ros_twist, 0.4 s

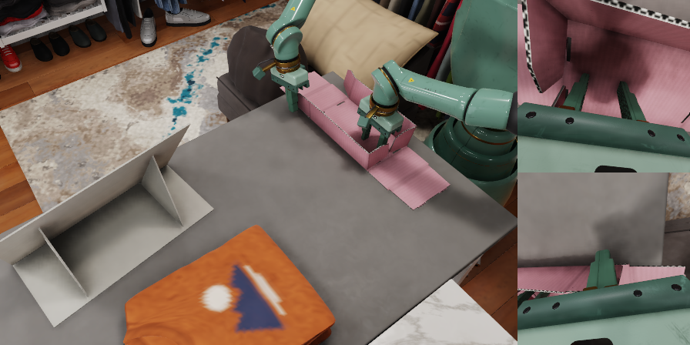R 591 -281 28, 0 26 -97, 0 -97 -26, 0. L 492 -63 15, 1 0 -100, -1 -100 0, 45. Base. Camera 1216 447 925, -36 -51 -78, -82 57 0

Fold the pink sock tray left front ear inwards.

right_twist: {linear: {x: -0.055, y: 0.009, z: 0.008}, angular: {x: 0.00, y: 0.00, z: 0.00}}
right_gripper: {position: 0.000}
left_twist: {linear: {x: 0.000, y: 0.000, z: 0.000}, angular: {x: 0.00, y: 0.00, z: 0.00}}
left_gripper: {position: 0.045}
cmd_vel: {linear: {x: 0.000, y: 0.000}, angular: {z: 0.000}}
